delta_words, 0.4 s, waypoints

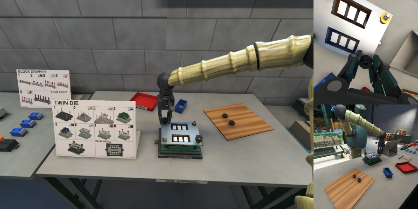R 44 521 540, 0 100 0, -100 0 -8, 30. Base. Camera 660, 0 62 79, 100 0 0

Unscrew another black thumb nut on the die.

R left 1 ccw 49 close 11 B500500500
